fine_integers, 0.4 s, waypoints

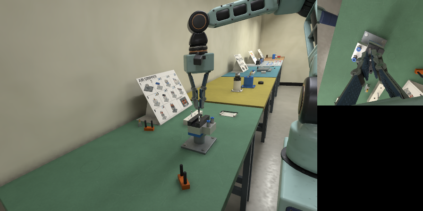R 374 -99 202, 0 0 -100, 78 62 0, 8. Base. Camera 115 488 400, 58 -76 -30, -80 -59 -8
37415,-9925,20199,-13601,-28310,56,756,0,0,0

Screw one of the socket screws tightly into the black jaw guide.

37409,-9949,19442,-13602,-28309,43,0,9,0,0
